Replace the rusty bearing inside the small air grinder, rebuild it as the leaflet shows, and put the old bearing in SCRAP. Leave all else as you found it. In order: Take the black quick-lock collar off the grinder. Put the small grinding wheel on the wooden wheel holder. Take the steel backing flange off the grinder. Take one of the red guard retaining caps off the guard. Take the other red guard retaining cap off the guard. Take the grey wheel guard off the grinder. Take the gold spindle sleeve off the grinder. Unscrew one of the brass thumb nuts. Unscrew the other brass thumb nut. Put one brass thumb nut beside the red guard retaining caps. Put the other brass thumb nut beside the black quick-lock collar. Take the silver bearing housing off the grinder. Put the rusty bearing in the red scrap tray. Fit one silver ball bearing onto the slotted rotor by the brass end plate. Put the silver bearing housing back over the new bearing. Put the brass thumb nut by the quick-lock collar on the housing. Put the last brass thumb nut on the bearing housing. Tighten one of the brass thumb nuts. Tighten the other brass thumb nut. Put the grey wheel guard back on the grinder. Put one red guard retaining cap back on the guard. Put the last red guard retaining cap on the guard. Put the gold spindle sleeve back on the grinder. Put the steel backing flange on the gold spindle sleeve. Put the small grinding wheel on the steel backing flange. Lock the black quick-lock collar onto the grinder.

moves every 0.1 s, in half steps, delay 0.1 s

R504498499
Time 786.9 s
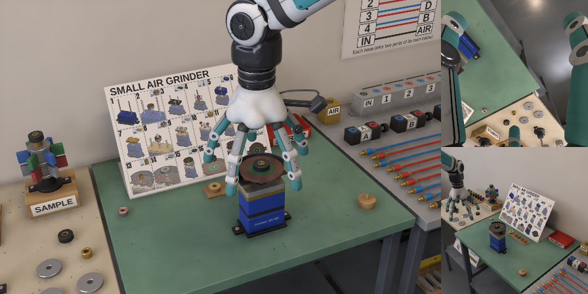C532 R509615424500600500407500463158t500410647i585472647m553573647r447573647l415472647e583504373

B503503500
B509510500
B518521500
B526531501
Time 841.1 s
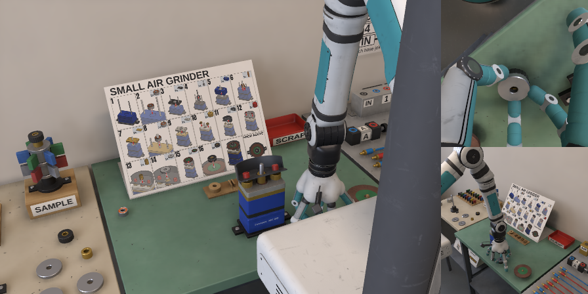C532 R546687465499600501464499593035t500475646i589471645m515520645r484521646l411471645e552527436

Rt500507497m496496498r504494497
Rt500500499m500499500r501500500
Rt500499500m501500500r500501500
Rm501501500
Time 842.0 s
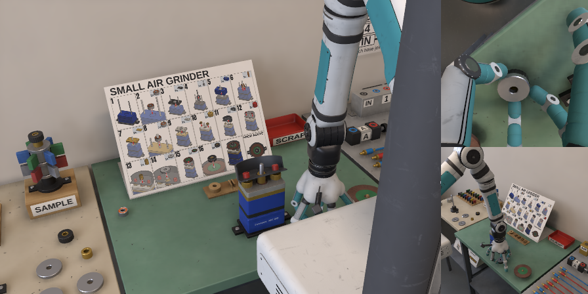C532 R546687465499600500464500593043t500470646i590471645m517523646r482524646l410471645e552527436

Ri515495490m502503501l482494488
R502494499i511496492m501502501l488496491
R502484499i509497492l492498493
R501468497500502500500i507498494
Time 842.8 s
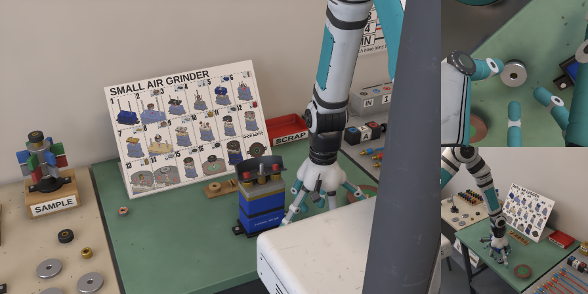C532 R546674465499600500476500597052t500466646i609464633m520527647r480527646l388464629e554515425

R492388497497568499500i504499496l499500500
R488386498497574499500
R486388497497578499500
R484388498497582499500i503499498
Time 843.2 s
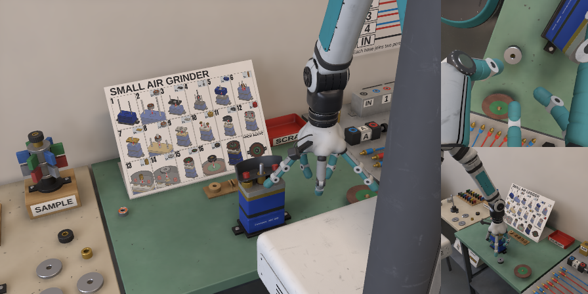C532 R544650464500600500527501596052t500466646i610464632m520527647r480528646l387463629e556502406

R480388499497584499500
R477388501497586499500i503499497
R470390501497588497500
R465396505497586497500
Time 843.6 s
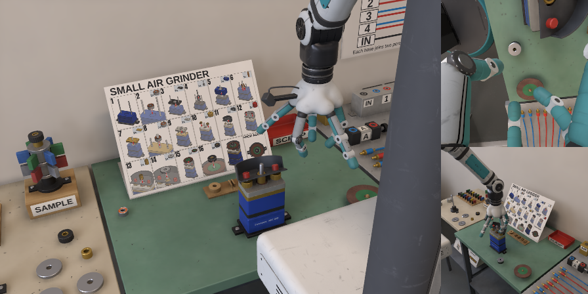C532 R539626464500600498579501562052t500466646i612463630m520527647r480528646l387464629e558495390

R459404510497582497500
R457426517499572498500
R458458523499558498500
R462502528499554498500
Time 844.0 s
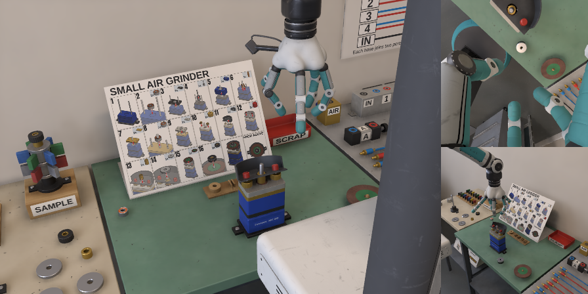C532 R530608467501600497600499510052t500466646i613463629m520527647r480528646l387464629e557494386

R467546530499558498500
R476582527499564498500
R484600519499570498500
R492606512501570497500
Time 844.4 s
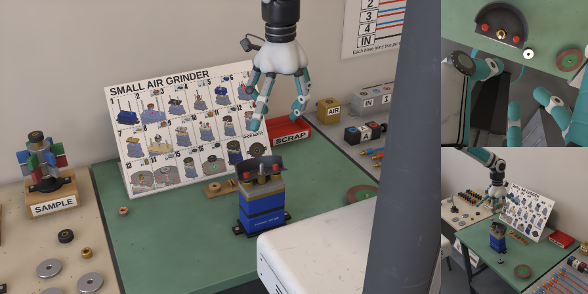C532 R523620473502600495594497465052t500466646i613463629m520527647r480528646l387464629e551500400

R498602505501562497500
R501586502502548499500
R503562501502532499500
R504536499502516499500
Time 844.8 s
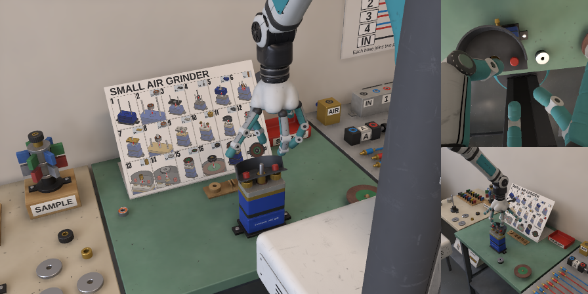C532 R522640474502600495572495430052t500466646i613463629m520527647r480528646l387464629e547506411

hold
hold
R502498499
hold
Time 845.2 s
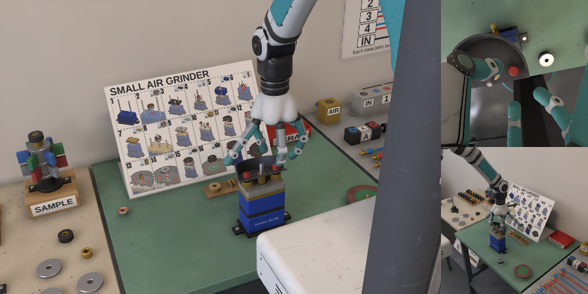C532 R522643474502600495569495427052t500466646i613463629m520527647r480528646l387464629e546507412

R502504499t500502500m498497500r502498500
R502514499t500506500m496495500r504495500
R502520499t500509500m494492500r506492500
R502520499t500511500m493491500r507491500
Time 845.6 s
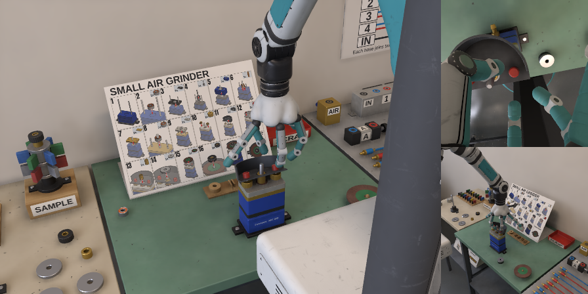C532 R522645474502600495569495428045t500469646i613463629m518524647r482525646l387464629e546508414

R502518499t500506500m497496500r503496500
R501518497t500507497i498501502m495493497r504494497l502500501
R501518497t500500501i500501500m499499500r500499500l500499500
R502520499t500503501i501500500m498497500r502497501
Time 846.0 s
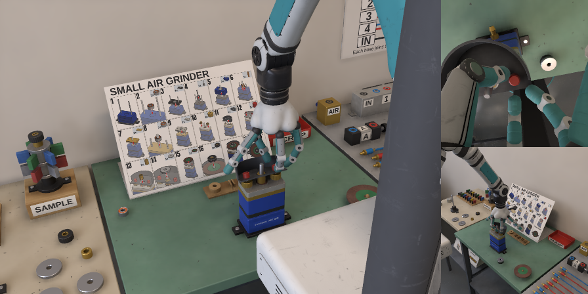C532 R522650474502600495569495428026t500479645i612464630m512517646r487518645l388464630e545510416

R504516499t500501502l499500499
Rt500506497i499500501m497495498r503496498l501501501
Rt500517490i496501504m491487492r509487491l503502503
R502500499t500500501i500500499m501501501r501498499l499500499
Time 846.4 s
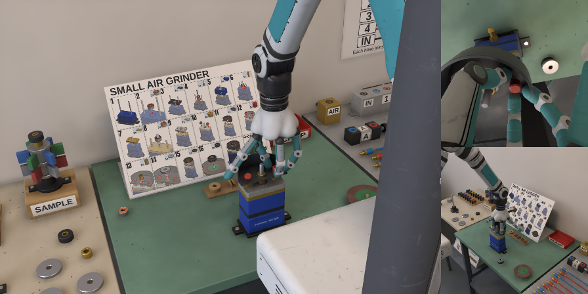C532 R522652474502600495569495428020t500482645i612464630m510513645r488516646l388464630e544511417

Rt500495502i502499498m502504502l499500499
Rt500499500i501499499m499500500r503497498l501500501
Rt500507496i494502505m497495497r505493496l506502505
Rt500499501i500500499m502503502r500499500l499500499
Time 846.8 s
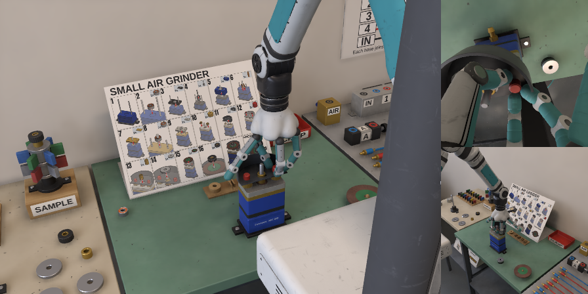C532 R522652474502600495569495428018t500483644i613463629m509513645r489516646l388464630e544511417

Rt500496503i502500498m504505503l498499498
Rt500494503r500500501
Rt500498502m504505503
Rt500499501
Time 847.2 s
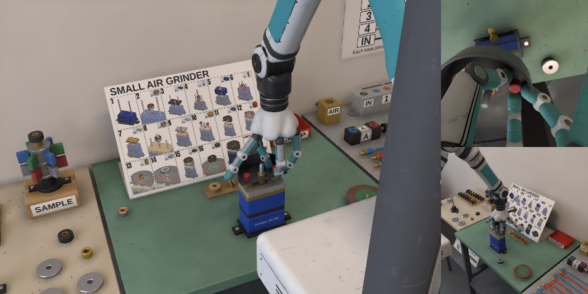C532 R522652475502600495569495428021t500481646i613464629m510514646r488516647l387463629e544511417

Rm504504502
R502500499r501498499
R503500501m503503502
hold
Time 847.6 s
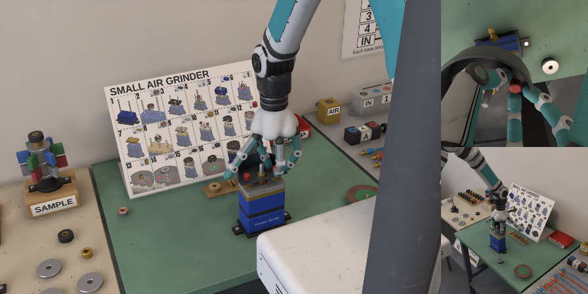C532 R522652475502600495569495428023t500481647i613464629m512516647r488517647l387463629e544511417

Rr501497499
hold
Rr502496498
Rt500504500m499497500r501497499
Rt500506500m497495500r501498499
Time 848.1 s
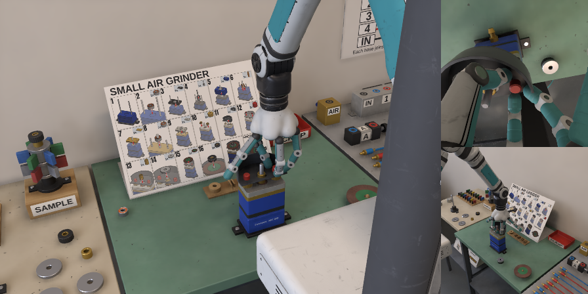C532 R522652475502600495569495428024t500481647i613464629m511516647r488517648l387463629e544511417

hold
Rt500506500m497495500
R502498499t500506500m497495500
R503494497t500503498i499500501m498497498r503496498
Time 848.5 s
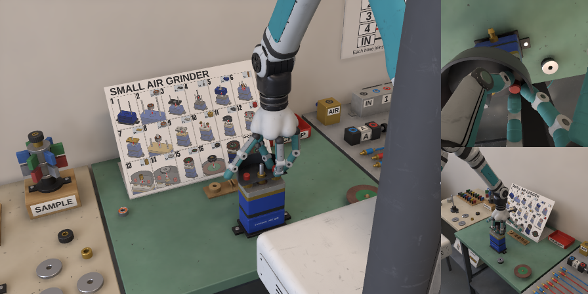C532 R522652475502600495569495428016t500487647i613464629m509512648r488517648l387463629e544511417

R503486497t500509494i496501504m494492494r506492495l504501503
R503476497t500515489i494501505m491487490r509488492l506502505
R501466497t500512492i494502505m493490492r506492494l506502505
R502460499t500511493i494502505m494490493r506493495l506502505
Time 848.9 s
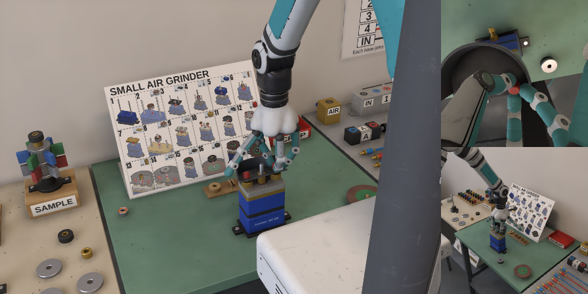C532 R522649475502600495569495428010t500490646i609464632m507511647r491513645l391465632e545509415

R504468499i494502505l506502505
R504482499i494502505r505493496l506502505
Ri494502504l506502504
Ri494502504l506502504
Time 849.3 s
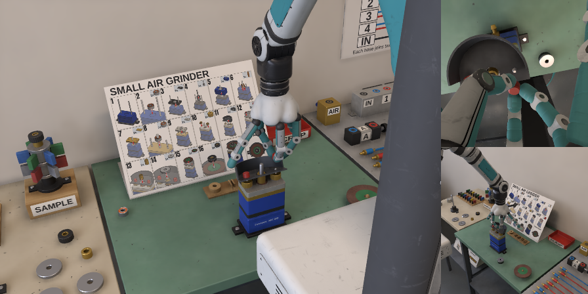C532 R522643475502600495569495428010t500489646i603467638m508511646r491513645l398467638e546507412

Ri494502504r506493496l506502504
R506492500500498500500t500509495i494502504m495492495r505494497l507502504
R514478503500490500500t500508495r504495497
R529478508501478502500t500507496m496493496r504496497
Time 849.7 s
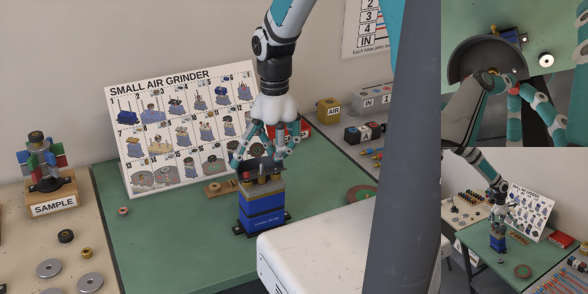C532 R522642475502600495570495429011t500489646i596469642m508511646r491513646l405469643e547506411

R548502517501466502500i499500500m496494496l504501502
R561532527500454500500t500507496
R568558540502442499500t500508496i499500500m495493496l503501501
R565574545503432501500t500509495i498501501m495492495r504495497l502501501
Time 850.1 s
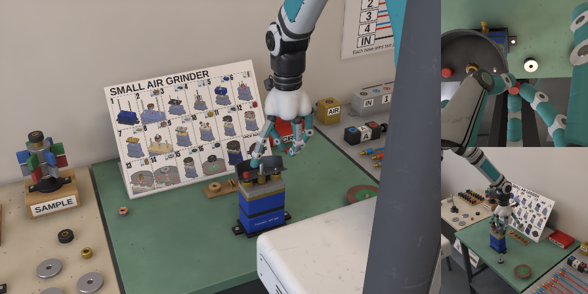C532 R532645480502600496587496451011t500489646i593470643m508511646r491513645l409470645e550509417

R559580545503428501500i497501501
R554584547502426499500i497501501
R545586549502426499500i497501501
R536590548502430499500
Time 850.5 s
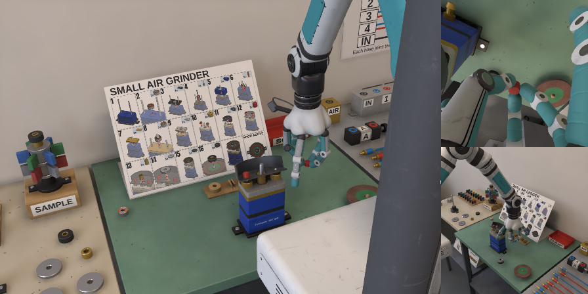C532 R544663490504600498600497502011t500489646i590471644m508511646r491513645l411471645e553522432

R529592545501434497500
R522586534501444497500
R513572521502462499500
R506554509502478499500
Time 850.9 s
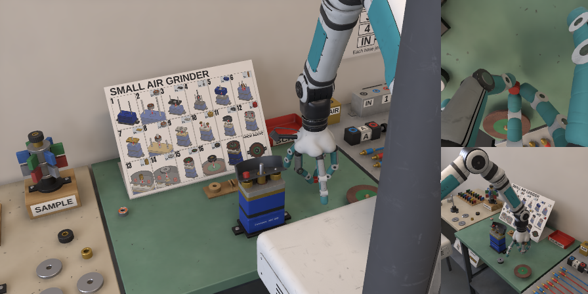C532 R550682499505600499589496545011t500489646i589471645m508511646r491513645l411471645e554537443

R501536502502490499500t500507496m495494496r503497498
R499520498t500506497m496495497r502497499
R499508498t500505497r502498499
Rm496494496r503497498
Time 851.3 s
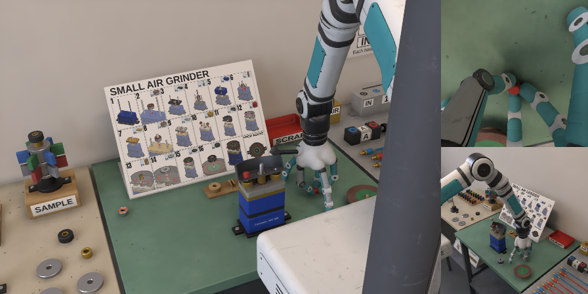C532 R550689500505600501586495551011t500489646i589471645m508511646r491513646l411471645e554540445

Rt500506497m496493496r504495497
Rt501507496m495492495
R501502497500500500500t500504498m497496497r502497498
Rt500501500m500499500r500499500
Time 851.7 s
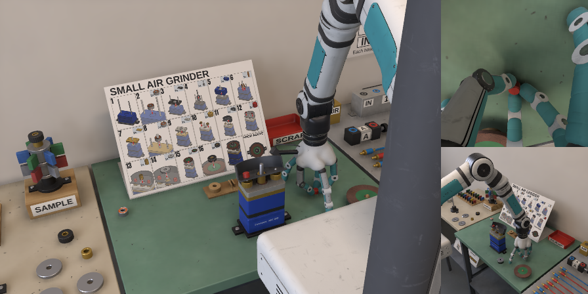C532 R550689500505600501586495551011t500489646i589471645m508511646r491513646l411471645e554540445

Rt500499500m500501500r500501500
Rm501501500r500501500
Rt500498500r499501500
Rt500498500m501501500r499501500
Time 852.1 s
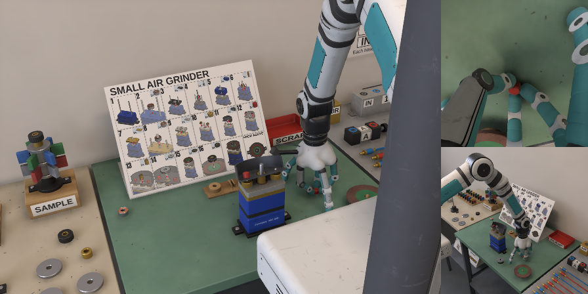C532 R550689500505600501586495551013t500489645i589471645m509512646r490515646l411471645e554540445

R501502497t500494500m503504500r497504499
Rt500488501i509497495m505507500r496505500l488496494
Rt500487502i515495492m506507501l485495491
Rt500488502i517494489m505506501r499501501l487496492
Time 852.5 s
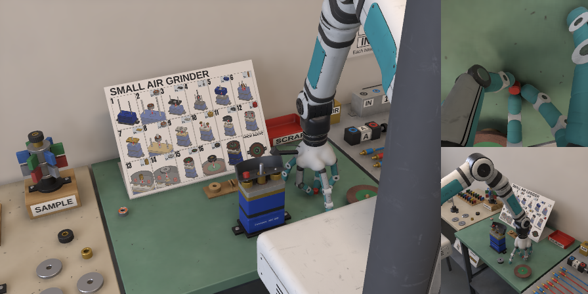C532 R550689500505600501586495551023t500483644i593470643m511516646r487518646l405469643e554541445

R500496496t500490503i516495489m504504501l493498495
R500488496t500496502i510497491m501501500l488496490
R501472497500498500500t500501500i507498494m498498499r501499499l489497491
R502452499498490501500t500508497i502499498m495494497r503496497l495498495
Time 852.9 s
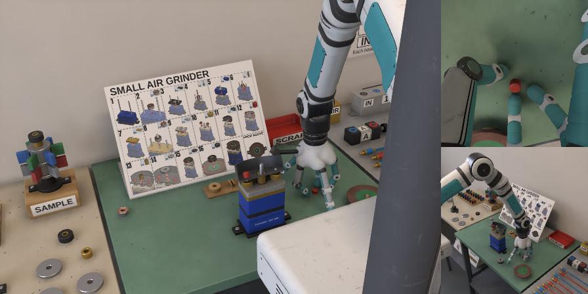C532 R550688500505600501586495551033t500474647i609465633m515520646r487519647l393465634e554539444

R499428498496472500500t500511495i497501503m494492496r504494496l503501503
R496406495491446499500t500500501i502499498m500500501r500500501l498499498
R493394494489426500500t500497501m502502501r499501501l497499498
R490392491487414501500t500494504m503504503r497504503l496499496
